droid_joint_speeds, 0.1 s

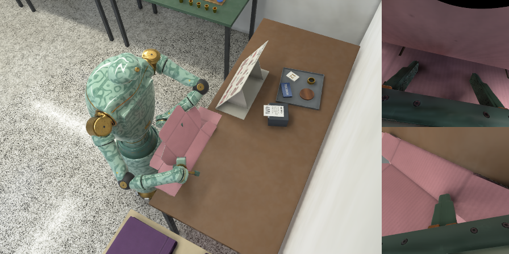R joints 47 26 -33 91 128 -127 60, 461 -114 57, -31 59 -75, 35 -66 -67, 0. L joints 86 8 -123 121 59 -127 173, 423 26 18, 80 0 -60, 0 -100 0, 100. Torso joints 258. Base. Camera 984 -718 1715, -31 42 -85, 87 48 -7

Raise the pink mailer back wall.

[0.04, -0.04, -0.24, 0.18, -0.31, -0.11, 0.04, 1.00, 0.01, 0.00, 0.00, 0.00, 0.00, 0.01, -0.01, 0.09, -0.001, 0.000, 0.000, 0.00]
